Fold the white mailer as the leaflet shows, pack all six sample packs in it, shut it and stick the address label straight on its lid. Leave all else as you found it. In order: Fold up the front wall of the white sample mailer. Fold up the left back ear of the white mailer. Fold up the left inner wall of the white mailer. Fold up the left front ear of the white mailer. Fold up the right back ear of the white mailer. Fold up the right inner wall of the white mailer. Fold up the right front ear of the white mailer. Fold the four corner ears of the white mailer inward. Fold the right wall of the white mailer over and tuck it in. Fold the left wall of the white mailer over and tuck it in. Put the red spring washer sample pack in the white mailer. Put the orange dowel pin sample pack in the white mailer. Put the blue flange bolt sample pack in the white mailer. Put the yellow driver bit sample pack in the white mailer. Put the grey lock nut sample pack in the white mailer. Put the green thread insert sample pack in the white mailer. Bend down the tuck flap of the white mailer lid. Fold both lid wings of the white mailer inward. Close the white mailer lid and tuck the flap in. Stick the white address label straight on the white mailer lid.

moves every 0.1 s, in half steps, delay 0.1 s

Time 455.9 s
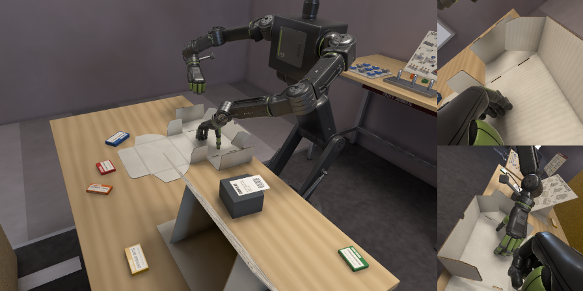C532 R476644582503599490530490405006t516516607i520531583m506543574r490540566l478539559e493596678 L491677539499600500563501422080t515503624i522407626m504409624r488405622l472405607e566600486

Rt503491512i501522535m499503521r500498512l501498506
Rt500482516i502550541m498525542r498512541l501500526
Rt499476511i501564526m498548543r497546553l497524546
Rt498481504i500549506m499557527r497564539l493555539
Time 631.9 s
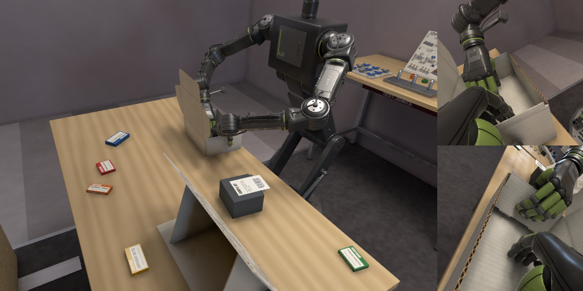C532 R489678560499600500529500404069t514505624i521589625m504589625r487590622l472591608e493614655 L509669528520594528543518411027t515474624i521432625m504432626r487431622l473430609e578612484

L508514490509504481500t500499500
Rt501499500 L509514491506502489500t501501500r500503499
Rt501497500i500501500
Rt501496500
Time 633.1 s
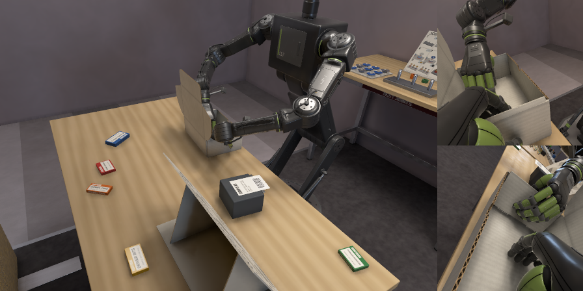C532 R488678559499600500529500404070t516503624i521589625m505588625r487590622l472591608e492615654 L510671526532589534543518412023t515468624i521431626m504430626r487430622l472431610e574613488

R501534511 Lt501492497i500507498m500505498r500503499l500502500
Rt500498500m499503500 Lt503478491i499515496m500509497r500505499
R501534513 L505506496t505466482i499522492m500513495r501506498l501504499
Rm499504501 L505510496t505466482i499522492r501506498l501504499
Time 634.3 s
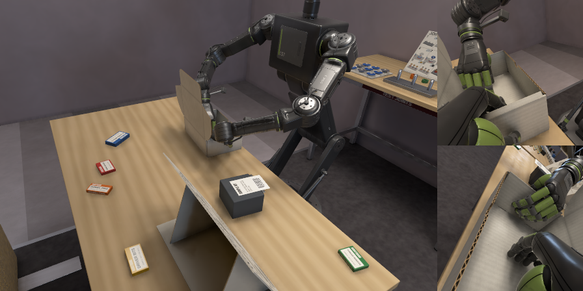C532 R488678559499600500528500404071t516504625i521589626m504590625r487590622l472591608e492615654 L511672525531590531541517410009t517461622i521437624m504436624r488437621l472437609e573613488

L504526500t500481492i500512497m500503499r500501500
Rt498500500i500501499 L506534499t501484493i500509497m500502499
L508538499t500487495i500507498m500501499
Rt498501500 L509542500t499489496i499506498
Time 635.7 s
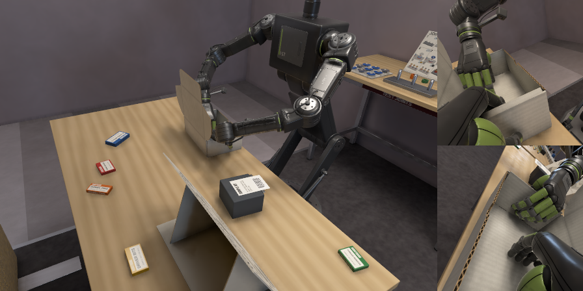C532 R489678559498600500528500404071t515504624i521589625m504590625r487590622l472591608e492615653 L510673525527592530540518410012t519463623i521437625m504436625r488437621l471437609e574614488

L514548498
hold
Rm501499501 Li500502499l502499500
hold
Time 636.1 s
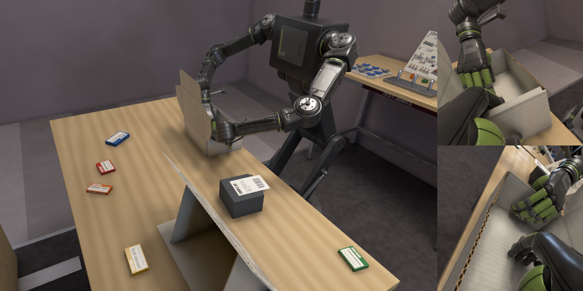C532 R488678559498600500528500404071t515504624i521589625m504590625r487590622l472591608e492615653 L510674525526592529539518410012t519464623i521438624m504436625r488438621l471437609e574614488

hold
hold
Rm501499501 Lm500499500
Rm501498501
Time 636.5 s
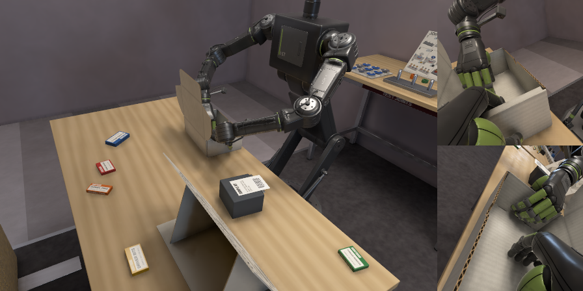C532 R488678559498600500528500404071t515504624i521589625m504590625r487590622l472591608e492615653 L510674525526592529539517410012t519464623i521438624m504436625r488438621l471437609e574614488

L514536498t499481492i499508498m500503498r500501500
Rt498502501 L514524496t501469484i499514495m500507497r500503499l501500500
L510514498t502467482i499515494
L506504499t502467482i499516494m500506498r500503499
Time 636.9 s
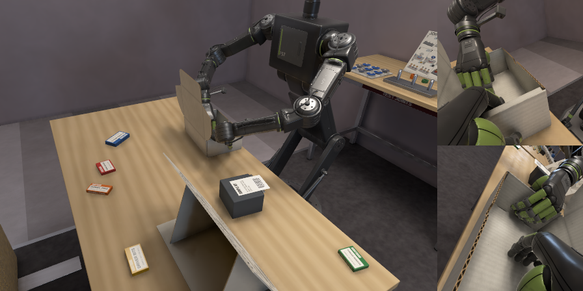C532 R488678559498600500528500404071t515503625i521589625m504589625r487590622l472591608e492615653 L510674525528592528539516409008t518462623i521439624m504439623r488440620l471437609e574614488

L504498498t503466482i500516494l502501500
L502496499t504466482r500501500
L502496499t505465481i500515494m501504499r500501500
Rt497504500
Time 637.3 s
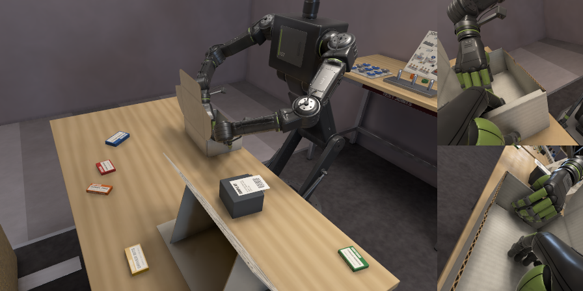C532 R488678559498600500528500404071t516503625i521589625m505589625r487590622l472591608e492615653 L510673525531591528539515409004t516461623i521442624m504442622r488442620l471438609e573613488

L502502499t505464480i499516494l501501500
Rm499500500 L504508500m500504499r500501500
Rt496505500 L504510500t506464480
hold
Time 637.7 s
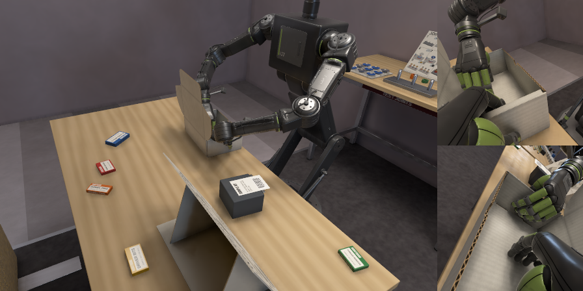C532 R488678559498600500528501404071t515503624i521589625m504590625r487590622l472591608e492615653 L510673525530591529539516409004t516461623i521442624m504443623r488443620l472439609e573613489

Lr500501500l501501500
Rm500499501
hold
Rt496505500 L506514499t505470485i499511495m500502499
L509522500t504475489i499509497m500501500r500499501
L509532500t504479491i500506497m500499500e500510509
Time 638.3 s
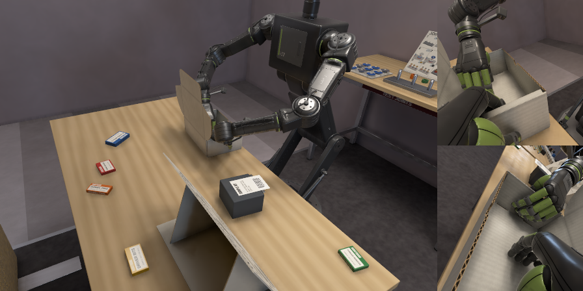C532 R488678559498600500528500404071t515503624i521590625m504590625r487590622l472591608e492615654 L510673525530591529539516409004t517462623i520442624m504443623r488443620l472440609e573614489

Rt496506501i501500501 L511542499t501482493i500506498
Rm500498501 L513546499t500483494i500505499m500499501
Ri501499501 L513548500t499485495i500504499m500499501
Ri501499500 L515548500t499486495
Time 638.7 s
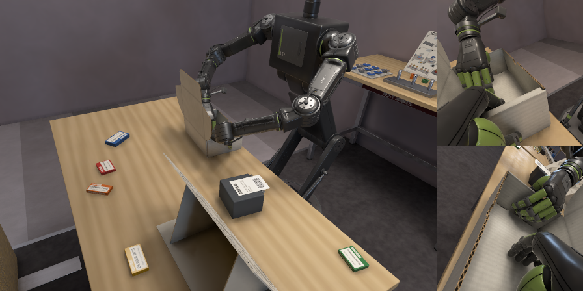C532 R489678559498600500528500404071t514505624i521590626m503591625r487590622l472591608e493615654 L510674525528592529539516409006t518462624i521442624m504441624r488442621l471440609e573613489

Rm501497501 Lt499486495i500503499m500499500
Lt499486495
Lt498487496i499502499
Rt498505501
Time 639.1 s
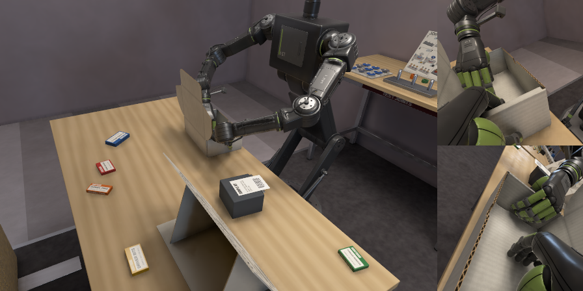C532 R489678559498600500528500404071t514504625i522589626m503590626r487590622l472591608e493615653 L510674525527592528539517409007t518463624i521442624m504440624r488442621l471440609e573613488

Rt498505500m501497500
R495502498500500500500 Lt498487496l502499500
Ri499500500
Rt500501500
R501504497t501500500m501500500
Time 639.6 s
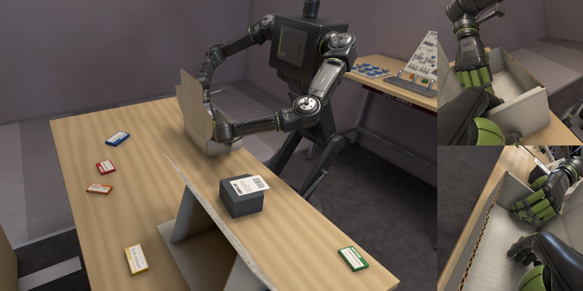C532 R488678559498600500528501404066t512507624i521589626m504588625r487590622l472591608e492615654 L510674525527592529539517409006t519462624i520442624m504440624r488442621l471440609e574613488

Rt502499500m500501500 Ll501499500
R498500496500500500500t503499500
Rt503499500
Rt504498500
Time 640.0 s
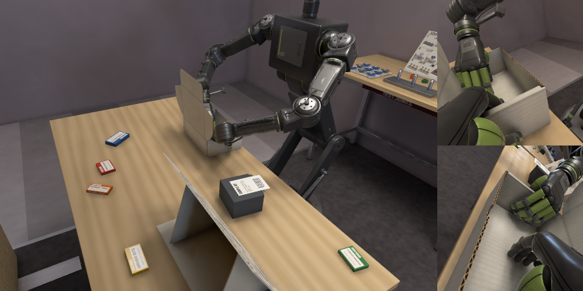C532 R488678559497600500528501404067t513507624i521589626m504588625r487590622l472591608e492615654 L510674525527592529539517409006t519462624i520442624m504440624r488442621l471439609e574613488

Rm500501500
R499500498t503498501
Rt503498501
Rt503498500
Rt502498500
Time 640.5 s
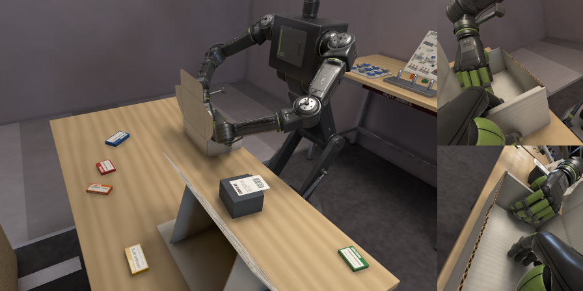C532 R488678559497600500528500404069t515505625i521589626m504589625r487590622l472591608e492615654 L510674525526592529539517409006t519462624i520442624m504440624r488442621l471439609e574613488

R499502498
Rt501490499i500507500m500507500r500507500l500506498 L518542496t499494498i500502500
Rt501489499 L519544494t500499500i500501500l501500500
Rt501489499 L521544493t500502500i500498500m500498500r500498500l500498500
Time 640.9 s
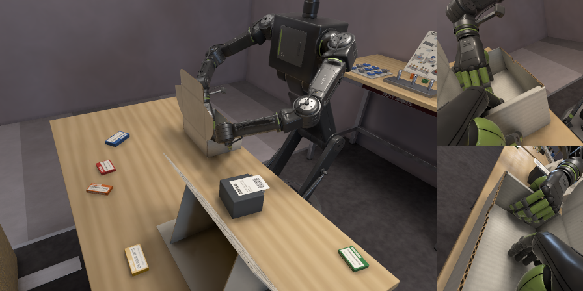C532 R488678559497600500528500404081t516498624i521595626m504595626r487595622l472595607e492615654 L510675525526592529539517409007t519463624i520441624m504440624r488442621l471439609e574614488

Rt500493499 L520542491t500504500i500496500m500496500r500495500l500495500
L522542490t499511500i500490501m500490501r500490500l500490500
Rt499500500i500501500 Lt497524500i500481501m500484501r500481501l501484501
Rt499508501i500499500m500499500 L519526494507494481500t497519500i500485501m500486501l502486501
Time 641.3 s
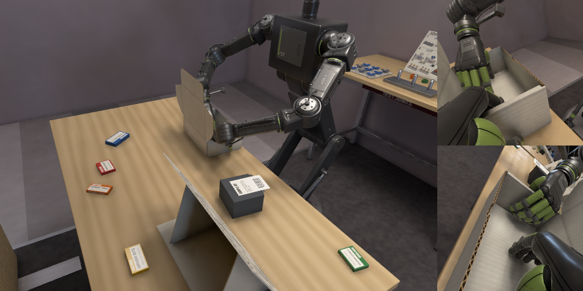C532 R488678559498600500528500404089t517493624i521596626m504596625r487597622l472596607e492615654 L509675525525592529539518410022t518471624i520434625m504433624r488435621l469432609e574614488

Rt499513502i500496501m500497500 L513494499501494484500t498511500m500491501r500489500l503491500
R501492502501498497500t499515502i500494501 L508464503495492494500t499502500l503495500
R508470518t500509501i500496500 L505444511484492509500t499500500i501499500
R511442528t499494499i500504499m500502500 L508430514475494522500m500499500l501498500e542456452
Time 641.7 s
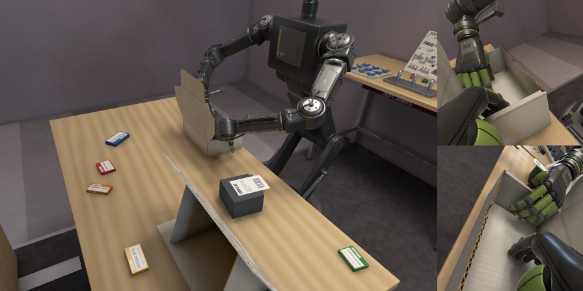C532 R488676560499600500529501404071t515507626i521591627m504594625r487597622l472596607e492613656 L510669525522595522542511410049t516486624i521422626m504421626r488420621l471419610e580611482

R509420524 L511416515470496527500
R502408514 L509414509472496526500
R499408507 L505434506479498521500
R496418506 L503460503487500515500
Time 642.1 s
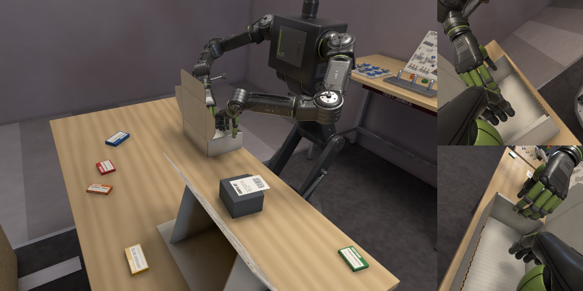C532 R488657564499600500528500404084t514497624i521596626m504596625r487597622l472596607e490606661 L511653526503600502544501410050t515486624i521421626m504421626r488420621l472418609e587600474

R500440504 L503482501494500507500
R502462504
R501484502
hold
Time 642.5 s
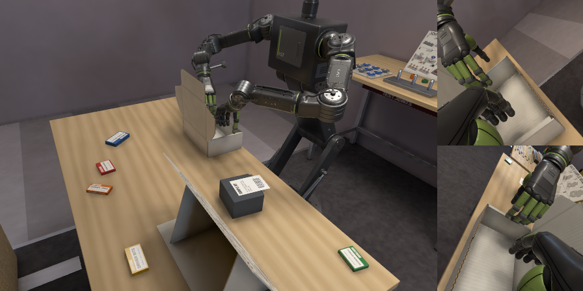C532 R488649564499600500528500404084t514497624i521596626m504596625r487597622l472596607e488603662 L511651526500600500544500410050t515486624i521421626m504421626r488420621l472418609e588599473

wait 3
R503498501
L504498500
hold
L504498498
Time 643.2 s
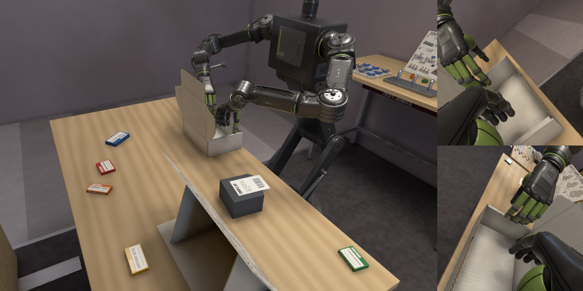C532 R488649564499600500528500404084t514497624i521596626m504596625r487597622l472596607e488603661 L511651526500600500543500410050t515486624i521421626m504421626r488420621l472418609e588599473

hold
hold
R503458501 L501456502
R503416501 L501414502
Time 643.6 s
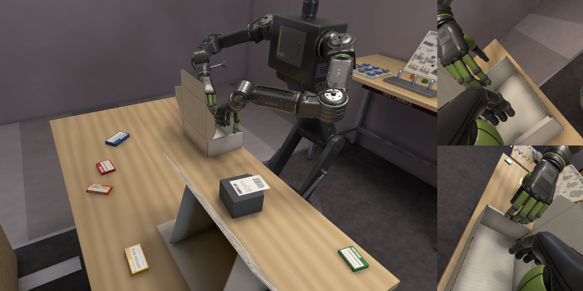C532 R488646564499600500528500404084t514497624i521596626m504596625r487597622l472596607e488602661 L511648526500600500544500410050t515486624i521421626m504421626r488420621l472418609e588598473

R503398503e482456495 L503394501
R503402503e483456492 L503396503
R503402501 L503396503
R503402501 L501398502e485450496
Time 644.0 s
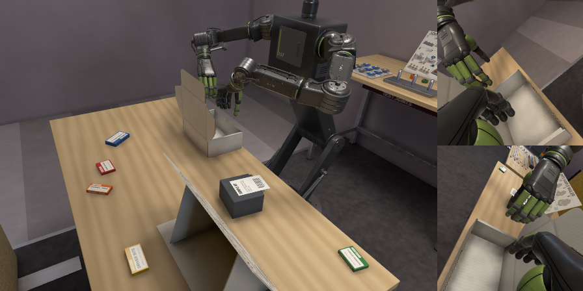C532 R488624564499600500528500404084t514497624i521596626m504596625r487597622l472596607e484592660 L511625526500600500544500410050t515486624i521421626m504421626r488420621l472418609e586589471

R503402501 L501398502e484452499
R503402501 L503396501e483454501
R503402501 L503398501e482452504
R501400502 L503398501e480450505
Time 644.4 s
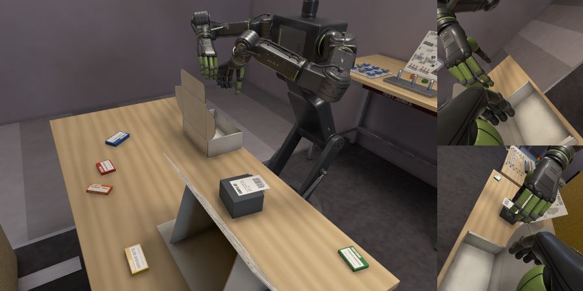C532 R488603564499600500528500404084t514497624i521596626m504596625r487597622l472596607e482583656 L511603526500600500544500410050t515486624i521421626m504421626r488420621l472418609e583578471

R501400502e490478483 L501398502e477450508
R503406503e490456474 L503402501e478454510
R504420500 L503416503e483458510
R503442501 L503440503e486472508
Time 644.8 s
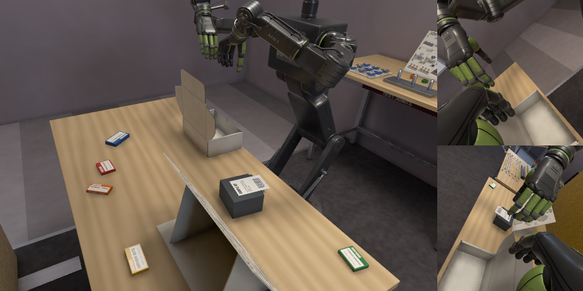C532 R488583564499600500528500404084t514497624i521596626m504596625r487597622l472596607e480573651 L511583526500600499544500410050t515486624i521421626m504421626r488420621l472418609e579567472

R502470499 L501468502e492484506
R502490499
hold
hold
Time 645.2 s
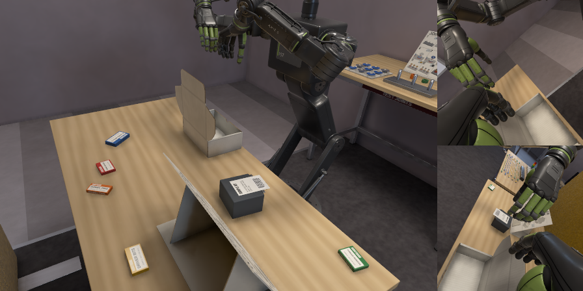C532 R488579564499600500529500404084t514497624i521596626m504596625r487597622l472596607e480571650 L511579526500600499544499410050t515486624i521421626m504421626r488420621l472418609e578565473

hold
B504499500
B510499500
L499500498 B517498500
B524497500
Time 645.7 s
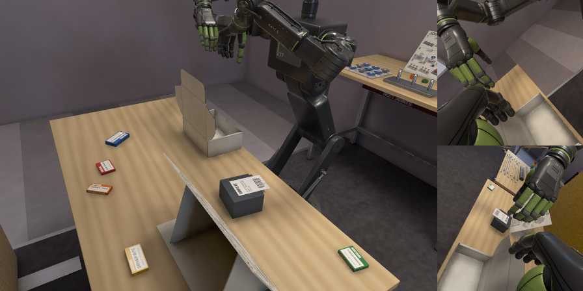C532 R486579563499600499529500404084t514497624i521596626m504596625r487597622l472596607e476571648 L509579525500600499544499410050t515486624i521421626m504421626r488420621l472418609e575565472

B532496500
B537495500
R498498501 B542494500
B546494500
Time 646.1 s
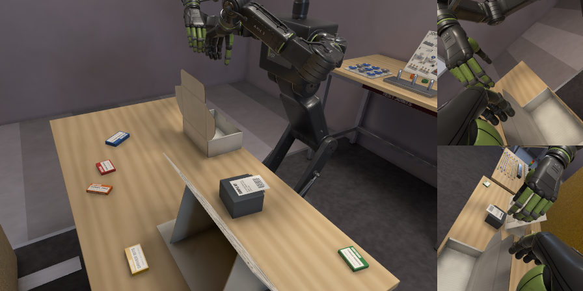C532 R472580557499600500529500404084t514497624i521596626m504596625r487597622l472596607e462571642 L495580519500600500544499410050t515486624i521421626m504421626r488420621l472418609e560565465

B550494500
B552493500
B554493500
B555493500
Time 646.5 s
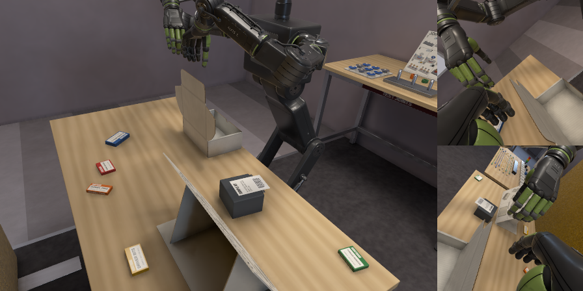C532 R452579549499600500529500404084t514497624i521596626m504596625r487597622l472596607e441571633 L475579510500600499544499410050t515486624i521421626m504421626r488420621l472418609e540565457

B555493500
B554493500
B550493500
L505496502 B548493500
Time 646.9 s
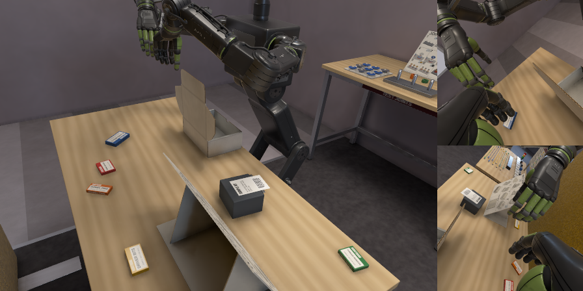C532 R429579539500600500529500404084t514497624i521596626m504596625r487597622l472596607e420571624 L453580501500600499544499410050t515486624i521421626m504421626r488420621l472418609e518565447

B544494500
B538495500
B533496500
B528497500
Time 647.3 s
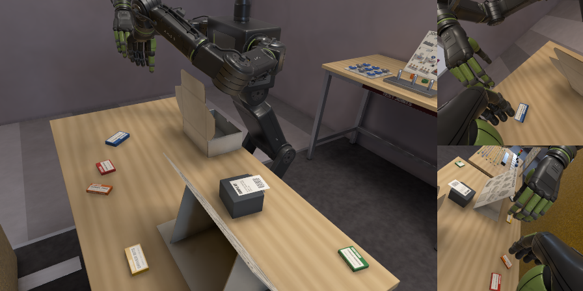C532 R412579532500600500529500404084t514497624i521596626m504596625r487597622l472596607e404571618 L436580494500600499544499410050t515486624i521421626m504421626r488420621l472418609e502565441

B520498500
B513498500
hold
hold
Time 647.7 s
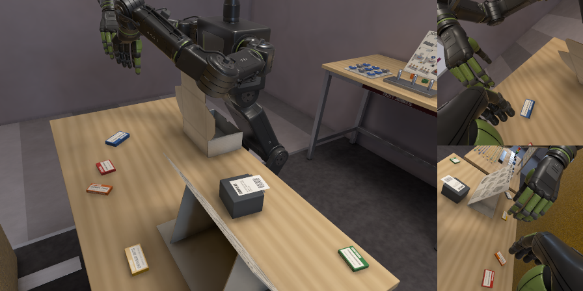C532 R405579529499600500529500404084t514497624i521596626m504596625r487597622l472596607e398571615 L429579491500600500544499410050t515486624i521421626m504421626r488420621l472418609e497565438

hold
hold
hold
hold
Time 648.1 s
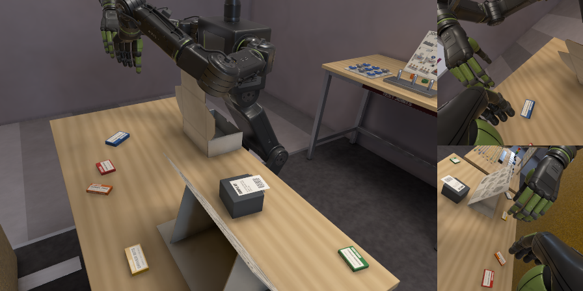C532 R406579530499600500529500404084t514497624i521596626m504596625r487597622l472596607e398571615 L430579491500600499544499410050t515486624i521421626m504421626r488420621l472418609e497565438

hold
hold
hold
hold
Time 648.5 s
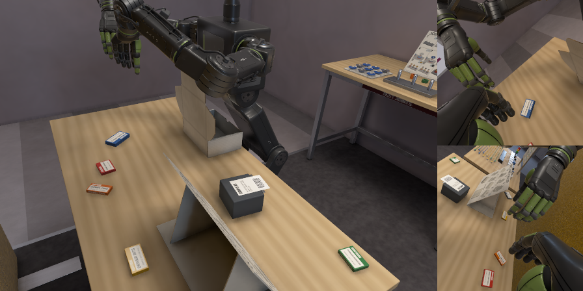C532 R405579529499600500529500404084t514497624i521596626m504596625r487597622l472596607e398571615 L429579491500600499544499410050t515486624i521421626m504421626r488420621l472418609e497565438

R495536480500518500500m500501500r500501500l500502499 L519526485500482500500
R485574456500538500500 L535556466500462500500
R484590446499544498500 L544570456500454500500
R487588447497546499500 L544568456500454500500
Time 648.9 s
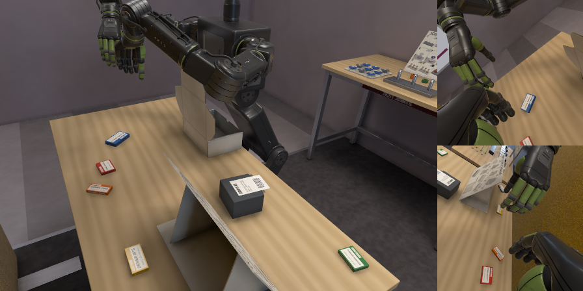C532 R403590524499600500511500401084t514497624i521596626m504597625r487597622l473596607e398576614 L433587486500600499559499420050t515486624i521421626m504421626r488420621l472418609e509570433

R486588449498546501500 L543566459502456499500
R482590451498544501500 L542566461500456500500
R482590451497544499500 L542566461500454500500
R482590451497546499500 L542566461500454500500
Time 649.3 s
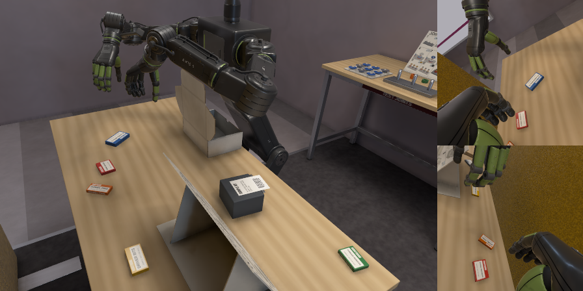C532 R399610513500600500478500403084t514497624i521596626m504597625r487598622l473596607e398584608 L442602477500600500583500444050t515486624i521421626m504421626r488420621l472418609e528576429

R481588449500546500500e505538449 L542566461500456500500
R481590449500546500500e508538446 L542566461500456500500
R481590449498546501500e513542441 L541564459500456500500
R481592449498546501500e518546434 L540564462500456500500
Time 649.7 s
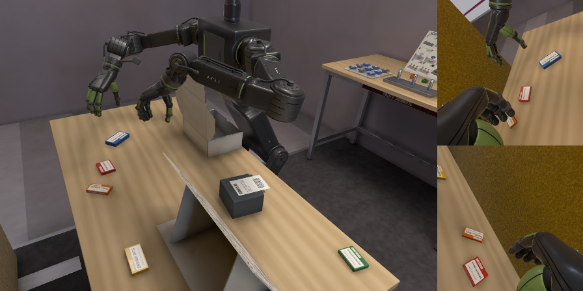C532 R395629502500600501446501416085t514497624i521596626m504597625r487598622l473596607e400593597 L451617468500600500597500475050t515486624i521421626m504421626r488420621l472418609e546578431

R481590449498546501500 L534554469500462500500
R483588453498544501500 L526542479499472498500
R485570463500536500500 L515522489497484499500
R489548476500526500500
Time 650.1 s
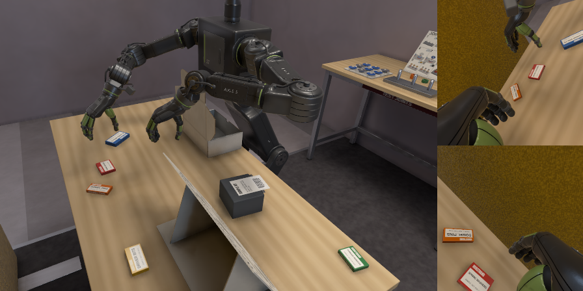C532 R391648491500600500422500437085t514497624i521596626m504597625r487598622l473596607e405602583 L457628461500600501600500500050t515486624i521421626m504421626r488420621l472418609e553579432

R493522490 L499496503500500500500
R500508500498504501500 L500496504
hold
hold
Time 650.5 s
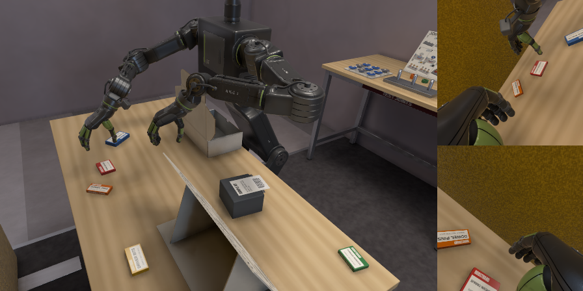C532 R390653489500600500417500444085t514497624i521596626m504597625r487598622l473596607e407604581 L457628461500600500600500501050t515486624i521421626m504421626r488420621l472418609e553579432

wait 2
R499496503
hold
R499496503
hold
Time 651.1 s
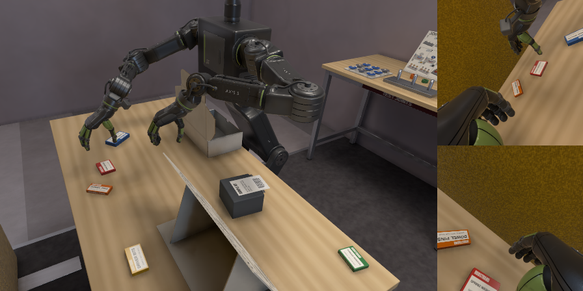C532 R390653489500600500417500444085t514497624i521596626m504597625r487598622l473596607e407604581 L458628461500600500600500501050t515486624i521421626m504421626r488420621l472418609e554579432

hold
R498538501t501506500i500495500m500494500r500494500l500495502
R498580501500498500500t501503500i500499500m500499500l500497501e515530495
R498600501t501517501i500492501m500495500r500494500l500497501e521536493
R498592501t500504500i500496500m500495500r500495500l499497501e522536490
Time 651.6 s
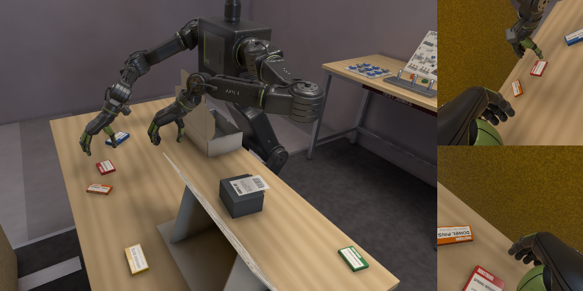C532 R389664488500600500418500443078t515501625i521594626m504594625r487592622l473590609e409609580 L458628461500600500600500501050t515486624i521421626m504421626r488420621l472418609e553579432

R501572502t500502500r500495500
R501546502t499498499i500499499m500495500
R501520502t500499500i500501500m499500500
R502506504t501515499i500493500m500496499
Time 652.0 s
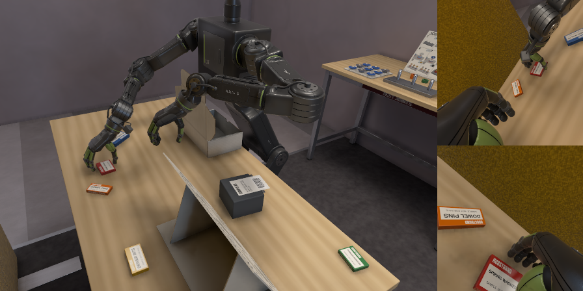C532 R389678488500600500418500443067t515507625i521589625m504587625r487587622l473586610e412614579 L458628461500600500600500501050t515486624i521421626m504421626r488420621l472418609e553579432

Rt500501500i500497500m500499500
Rt500509499i500494500m500496500r500496500l500501499
Rt499493500i500501500m500500501r500499500l499504499
Rt500504500i500495500m500495500r500495500l500500499
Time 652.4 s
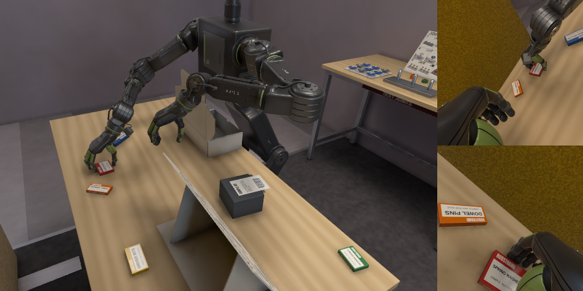C532 R389679488500600500418500443055t515514624i521584626m504585625r487585622l473585610e412614579 L458628461500600500600500501050t515486624i521421626m504421626r488420621l472418609e553579432

Rt500509500i500489500m500488500r500488500l500493499
R501498502500498500500i500488500m500488500l500491499
Rt500502500i500499500m500501500r500500499
Rt500512498i500498499m500502499r500499499
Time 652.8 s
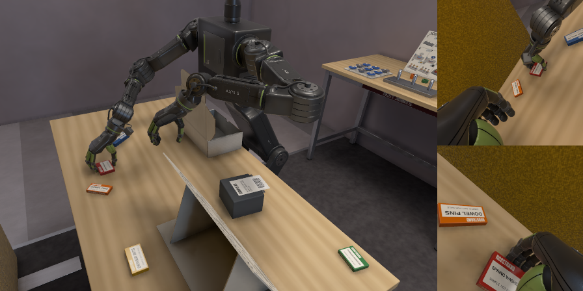C532 R389678488500600500418500443051t516512625i521578626m504578626r487577622l473579609e412614579 L458628461500600500600500501050t515486624i521421626m504421626r488420621l472418609e553579432

Rt500521497i500495499m500500499
Rt500522496i500491499m500496499r500499500
Rt500521496i500488499m500493499r501498500l500498500
Ri500487498
